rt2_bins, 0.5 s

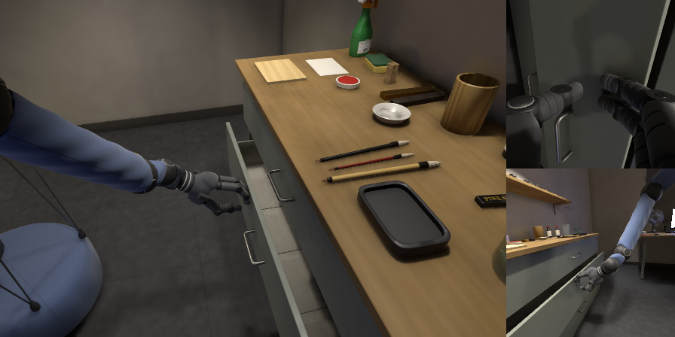R 860 -219 169, 80 -1 -61, 61 1 80, 19, tips 0 -22 177, 15 20 178, -15 21 178. Camera 738 -970 890, 17 77 -61, 97 -23 -2

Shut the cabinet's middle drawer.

0 170 129 129 129 124 128 217 128 128 128 128 128 128 128 128 128
